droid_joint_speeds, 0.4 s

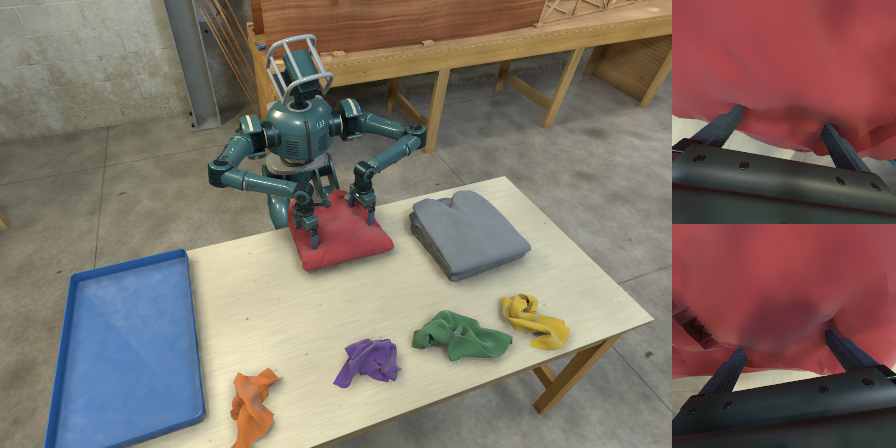R joints 102 30 -101 91 -80 85 -43, 490 -117 845, 0 -1 -100, 97 24 0, 109. L joints 98 37 -96 106 -84 87 -8, 434 126 838, -1 0 -100, -97 -24 1, 110. Torso joints 250. Base. Camera 1521 -357 1938, -67 23 -70, 33 95 0

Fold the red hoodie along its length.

[0.01, 0.00, 0.00, 0.00, 0.00, 0.00, 0.00, 0.00, 0.00, 0.00, 0.00, -0.01, 0.01, 0.01, 0.00, 0.00, 0.000, 0.000, 0.000, 0.000]
